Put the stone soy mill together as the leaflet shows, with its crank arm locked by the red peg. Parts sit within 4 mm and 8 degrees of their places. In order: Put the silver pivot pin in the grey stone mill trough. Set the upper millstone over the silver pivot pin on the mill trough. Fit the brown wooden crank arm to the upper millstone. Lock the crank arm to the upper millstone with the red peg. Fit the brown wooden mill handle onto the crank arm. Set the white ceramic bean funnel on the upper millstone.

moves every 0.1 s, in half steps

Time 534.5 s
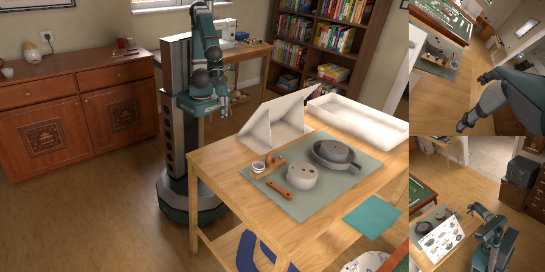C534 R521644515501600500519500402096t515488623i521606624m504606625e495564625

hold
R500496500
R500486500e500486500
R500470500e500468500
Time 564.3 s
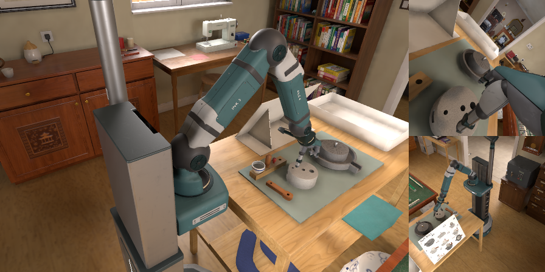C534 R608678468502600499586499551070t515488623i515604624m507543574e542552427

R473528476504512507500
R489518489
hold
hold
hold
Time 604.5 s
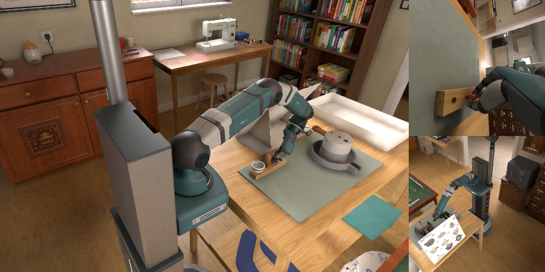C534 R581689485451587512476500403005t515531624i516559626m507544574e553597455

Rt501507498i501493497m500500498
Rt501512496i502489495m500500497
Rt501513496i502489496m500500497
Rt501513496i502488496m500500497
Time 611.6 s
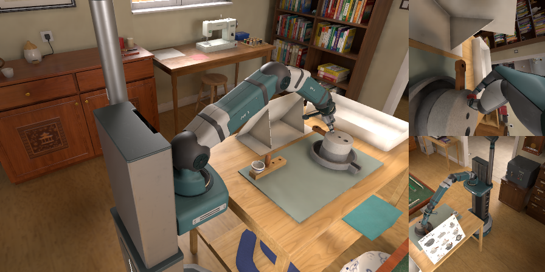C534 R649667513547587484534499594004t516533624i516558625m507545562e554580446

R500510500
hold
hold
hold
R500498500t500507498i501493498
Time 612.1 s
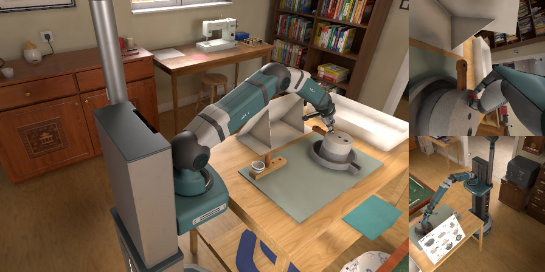C534 R649668513547587484534499594004t516533624i516558625m507545562e554581446

R500496500t500501500i500499500
R500488500t500498500i500502500
R497480497t500499500i500500499
R479478490503504503500t500498500i500502500
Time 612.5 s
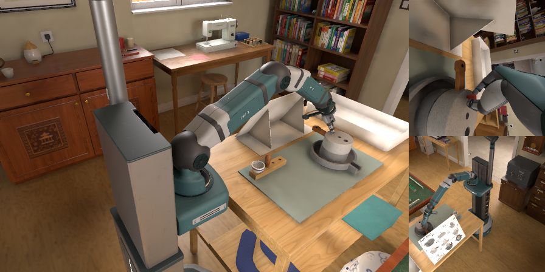C534 R648666513547587484534499594007t516530624i516560625m507545562e554579445

R458484480506508509500t500496500i499504500
R435490471507512513500t500487500i500516500m500499505
R420494464510514516500t500489500i500516499m500499504
R410498459511516517500i500510500m499499508
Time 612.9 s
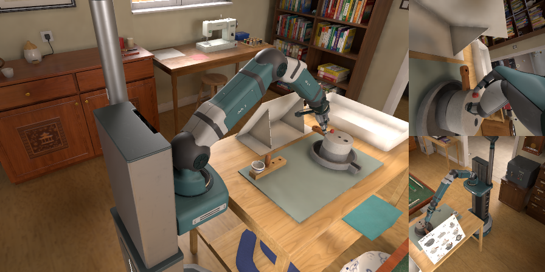C534 R636663507539591485541497591023t515521624i516573625m507544566e548567442

R406502458511516517500m499499507
R409504458511516517500i500499500
R409506458510518518500m500500503
R406506458510516518500m500500502
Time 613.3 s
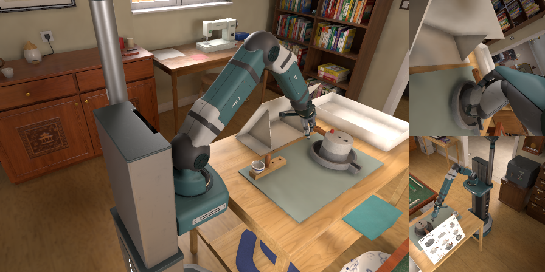C534 R618664500529595489551495586026t515518624i515576625m506543572e539555437

R407506459508516517500
R407508459508516517500
R409512458508516517500
R409512458508516517500
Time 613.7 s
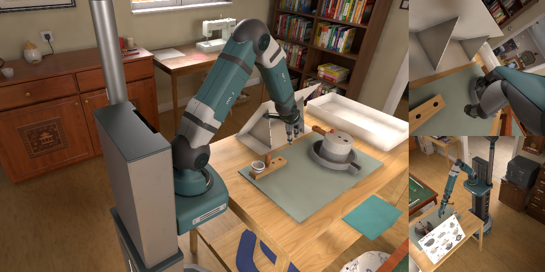C534 R596666490515599494562496578026t515518624i516575625m506543574e530547432

R407512459508516517500
R413514462507516516500
R421516465505514514500
R441518474504510513500
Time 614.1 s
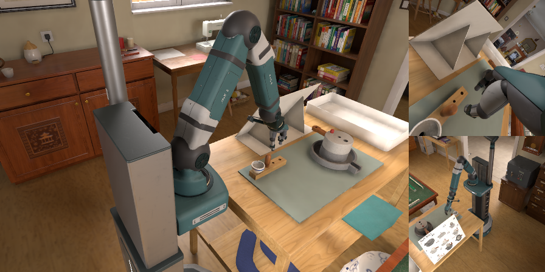C534 R579669483505600498570498571026t515518624i516575625m506543574e523542428

R462516484503506509500
R482510493
R493504499
hold
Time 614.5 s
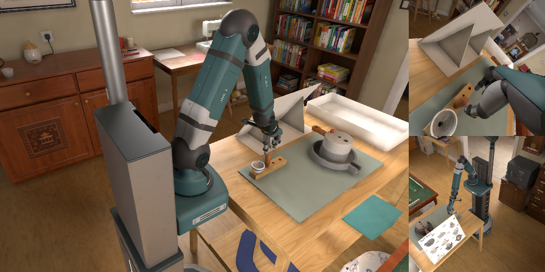C534 R572671480500600500573500569026t515518624i516575625m506543574e523541428

hold
hold
R500510500
R500522500
R500536500
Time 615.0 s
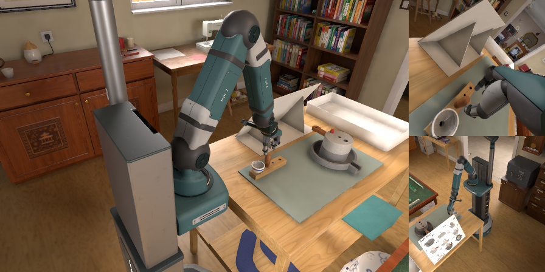C534 R572673480500600500573500569026t515518624i516575625m506543574e524543429

R500542500t500504500i500496500
R500538500
R500530500t500504500
R500516500t500503500i500497500
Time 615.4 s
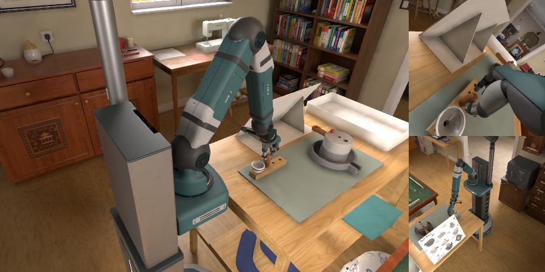C534 R572680480500600500573500569021t516521624i516572625m506543574e529547434

Rt499503500i499497500
Rt500499500i499500500
Rt500504499i500496499m500500499
Rt500503500i500496500m500500501
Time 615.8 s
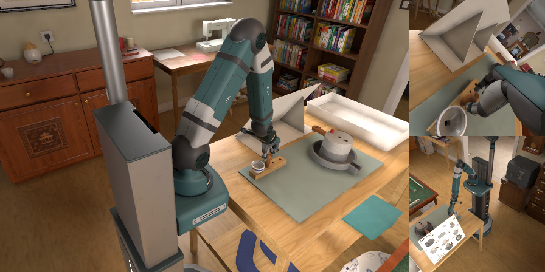C534 R572682480500600500573500569016t515525624i515569625m506543573e529548435

Ri500497501m500500501
Rt500502501i500498501
Rt500503500i500496500
Rt500504500i500494500
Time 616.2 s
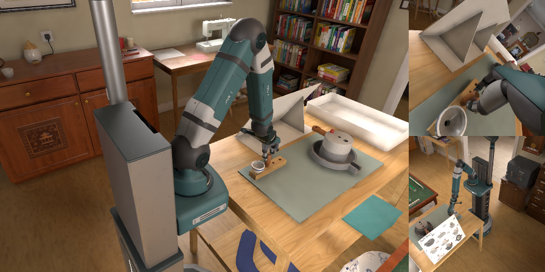C534 R572682480500600500573500569011t515528624i515565626m506543574e529548435

Rt500504500i500494500
Rt500503499i500496498m500500499
Rt501511497i502489496m500500497
Rt501518494i503483493
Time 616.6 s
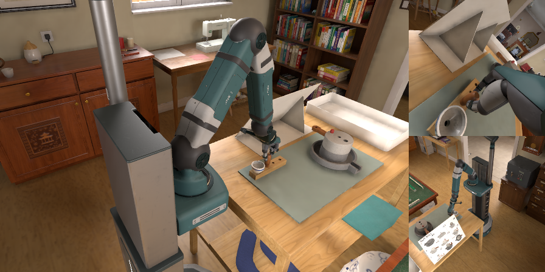C534 R572682480500600500573500569009t516528624i515563625m506543573e529548435

Rt501519494i503483494m500500497
Rt502519494i503482494m500500497
Rm500500497
Rm500500497
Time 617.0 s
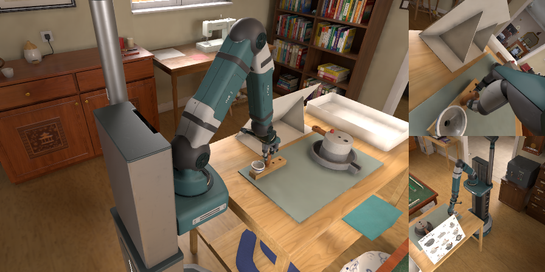C534 R572682480500600500573500569008t516529624i516563625m506543569e529548435

Rm500500497
R500498500
R500486500m500500497
R500472500
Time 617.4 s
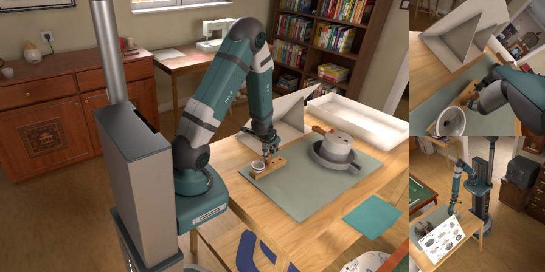C534 R572680480500600500573500569008t516529624i516563625m506544566e529547434

R500458500m500500497
R504450501
R525452517
R550460537500502500500m500501499
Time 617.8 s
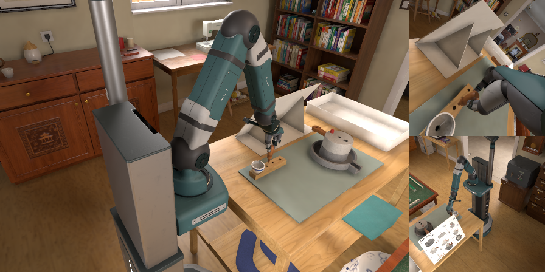C534 R574671481500600500573500569008t516529624i516563625m506543563e524542429

R569466553
R576470557500502500500
R579472557500502500500
R580474559
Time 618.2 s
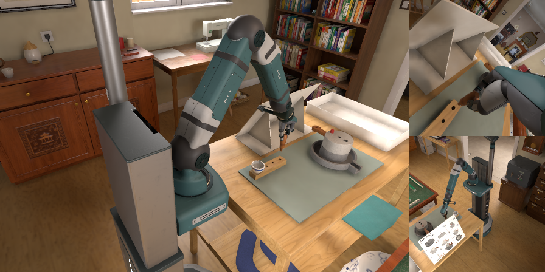C534 R591664494499600499574501567009t516529624i516563625m506544563e528545432

R581476560501502499500
R581476560501502499500
R581476560
R581476560
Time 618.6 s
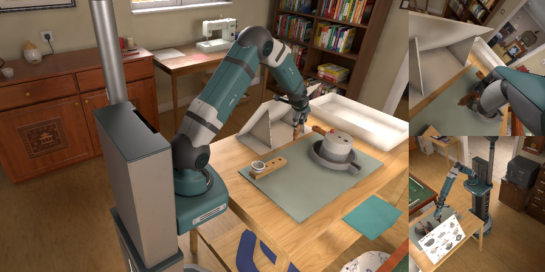C534 R608659507499600499575501567009t516529624i516563625m506544563e535553438

R580478559501502499500
R580480559
R581482560
R581484560
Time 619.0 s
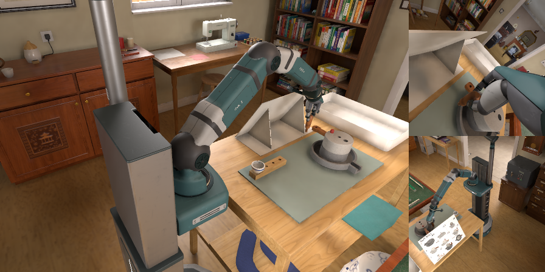C534 R625655520499600499575501566009t516529624i516563625m506544563e544565444

R577486559501502499500
R572488553
R555496542
R535502527
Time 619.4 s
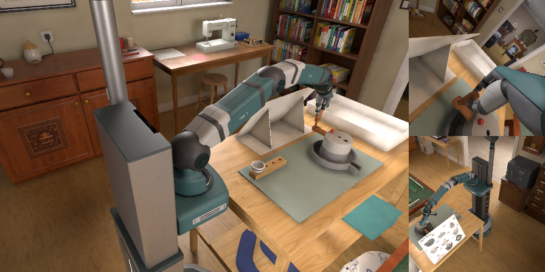C534 R638654530499600499576501565009t516529624i516563625m506544563e552585451

R517500514
R507498504
hold
hold
hold
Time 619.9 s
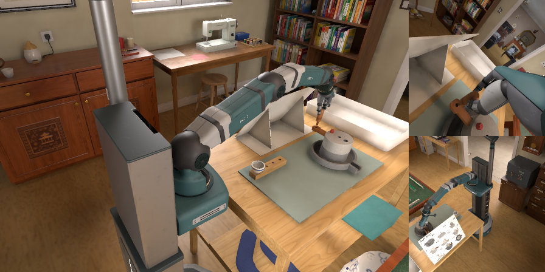C534 R639654531500600500576500565009t516529624i516563625m506544563e554590452

R499502501
R497506500500496497500
R497510500499494496500
R497510500499494496500
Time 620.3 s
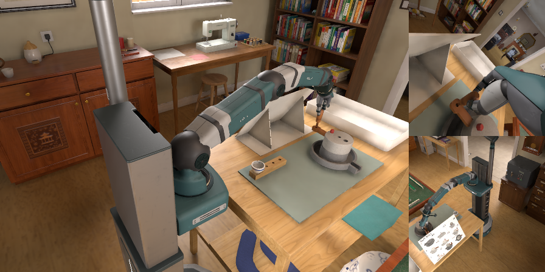C534 R639655531502600499574499567009t516529624i516563625m506544563e553589452

R499512501
R499512501
R500512500
R499512499
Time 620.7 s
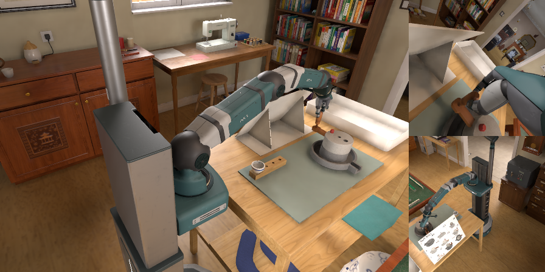C534 R639657531503600499573499568009t516529624i516563625m506544563e553590452

R499512499
R500510500
R500512500
R499512499
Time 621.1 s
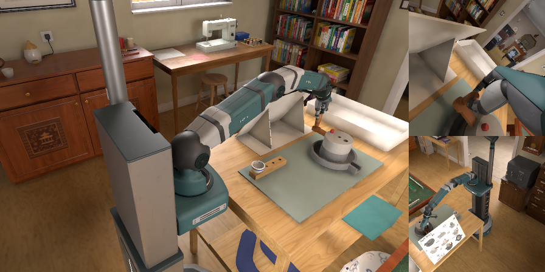C534 R639660531502600499573499568009t516529624i516563625m506544563e553590453

R499510499
R499510499
R499512499
hold
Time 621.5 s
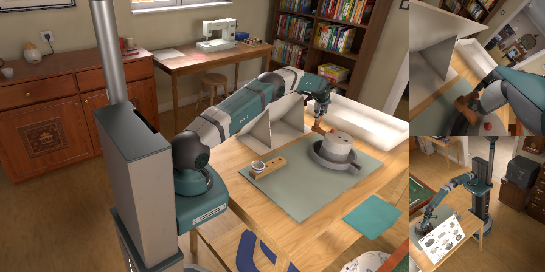C534 R638663531502600499573499568009t516529624i516563625m506544563e553591453

hold
hold
Rt502510498i501491498
R500496500t499500500i500499500
R500490500t500498500i500502500
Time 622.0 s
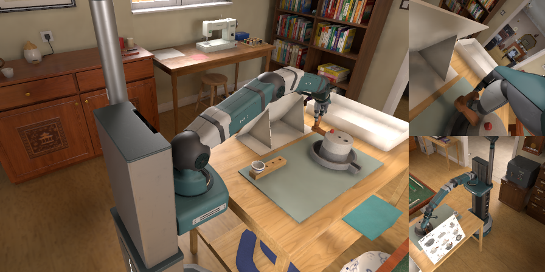C534 R638663531503600499573499568010t516529624i516564626m506544563e553591453

R500484500t500496500i500504500
R500476500t500491500i500510500m500500502
R497472497t500498500i500502500m500499505
R483468486t500489500i500511500m500498507
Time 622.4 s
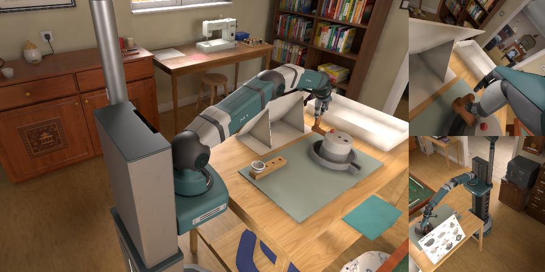C534 R638658531503600499573499568020t515522624i516571626m506544565e553588452

R464466471t500481500i500519500m500499507
R437474453m500500506
R419488440
R412502433m500501502
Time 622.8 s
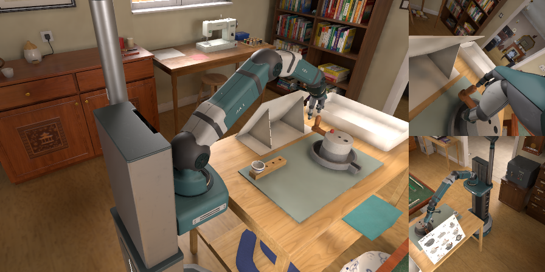C534 R627653522503600500573498568046t515505624i516589626m506543573e545568446

R410510431
R410514431500500503500m500500501
R409516432
R410520434
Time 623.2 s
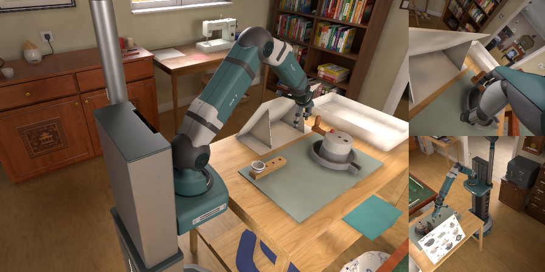C534 R608656508503600501573498568048t515503624i516590626m506543574e534552437

R413524434497498503500
R413526434
R412528435
R412532435499500504500
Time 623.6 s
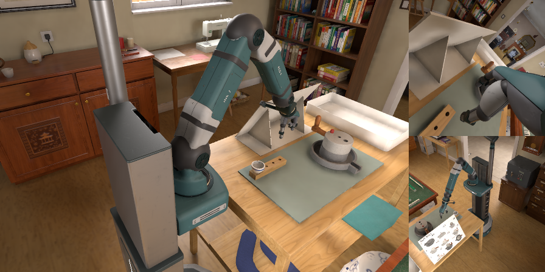C534 R592660495502600500573498569048t515503624i516590626m506543574e526544430

R414534435
R416536437499498501500
R417540438
R421546443499498501500
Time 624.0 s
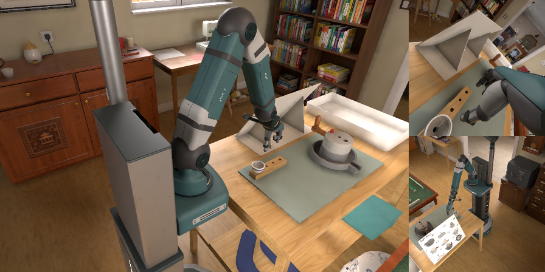C534 R571668480501600500572499569048t515503624i516590626m506543574e520540426

R431550450
R452546466499498501500
R473538481
R487524493
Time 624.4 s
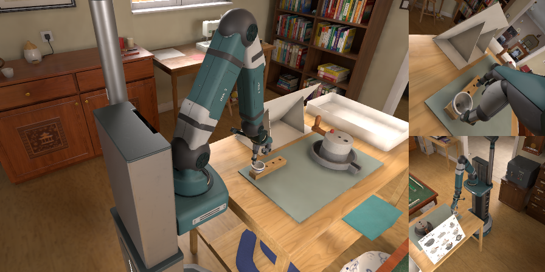C534 R561678472501600500571500570048t515503624i516590626m506543574e522542429

hold
hold
hold
hold
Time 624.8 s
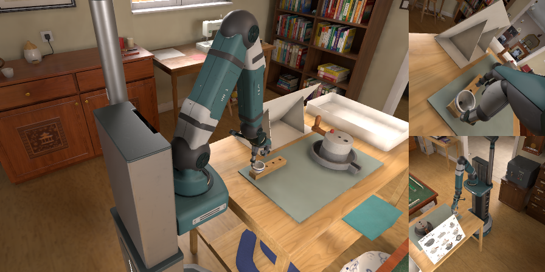C534 R560679472500600500571500570048t515503624i516590626m506543574e523542430

R500516500
R500532500t500506500i500496500
R500540500
R500536500t500506500
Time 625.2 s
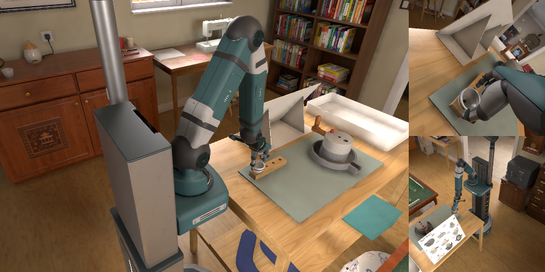C534 R560685472500600500571500570041t516508624i516586626m506543574e527546434

R499522499t500501500i499500500
Rt500505500i500496500m500500499
Rt500501500i500497500m500501500
Rt500504500i500497500m500500499
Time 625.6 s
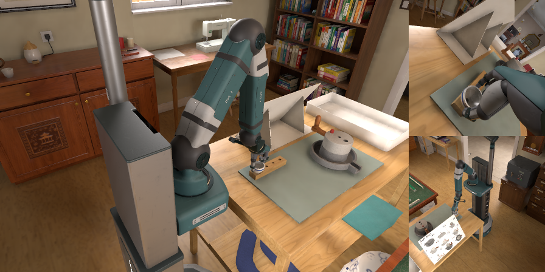C534 R560687472500600500571500570037t516511624i515583626m506544574e529548436

Rt500510500i500492500m500500497
Rt501516499i501486499
Rt501516498i501486498m500500497
Rt501517497i501484497m500500497
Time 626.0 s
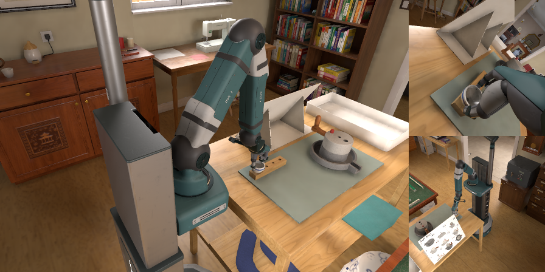C534 R560687472500600500571500570030t516516624i515579626m506544570e529548436

Rm500500497
Rm500500497
Rm500500497
Rm500500497
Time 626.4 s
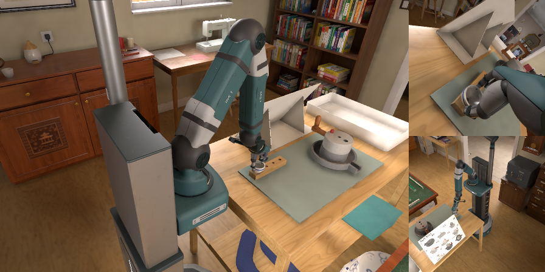C534 R560687472500600500571500570030t515516624i515579625m506544566e529548436

R501498501
R501488501m500501497
R500476500
R500464500
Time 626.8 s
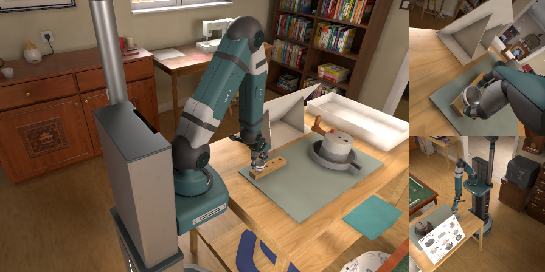C534 R560684472500600500571500570031t515515624i515579625m506545563e527546434

R506456500500502500500
R528452506500504500500
R555450513500508500500
R580454519500510500500
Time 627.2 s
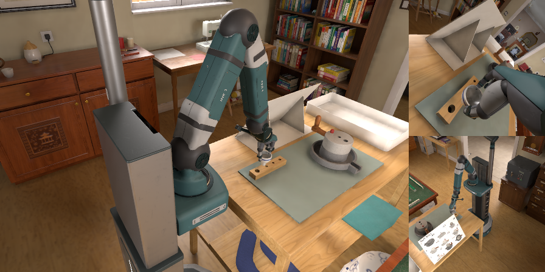C534 R568674474500600500574500567031t515516624i515579625m506545563e522541428

R597458522500512500500
R604464524500512500500
R604468524500512500500
R606470522500510500500
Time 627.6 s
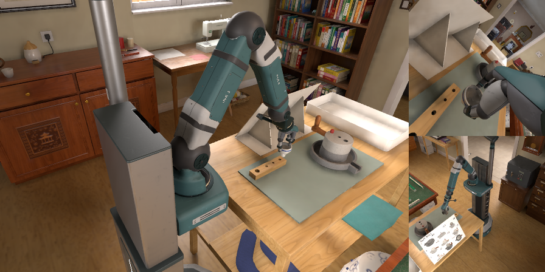C534 R586667479499600500579501562031t515516624i515579625m506545563e526542426

R607472524500510500500
R609472522501508499500
R607474524500508497500
R606474522500508497500
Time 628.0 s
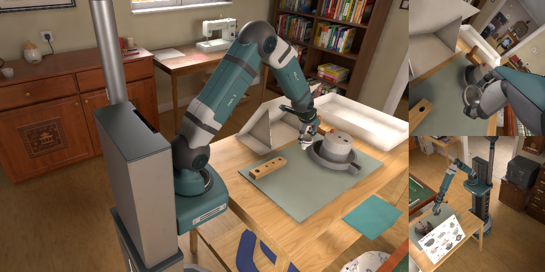C534 R611661485499600500583501556031t515516624i515579625m506545563e535548429

R606476522501508499500
R607478524501506499500
R609482525500506497500
R609484525500506497500
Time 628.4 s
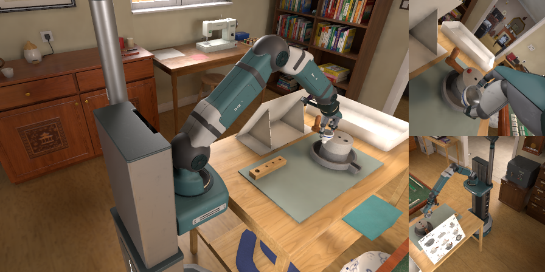C534 R634657490499600500585501552031t515516624i515579625m506545563e545558432

R607486524501506499500
R603490522
R596496521501504499500
R572506516
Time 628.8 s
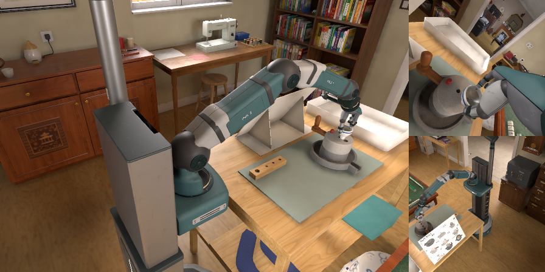C534 R655655495499600500587501549031t515516624i515579625m506545563e557574436

R545512512501502499500
R521510504
R507504501
hold
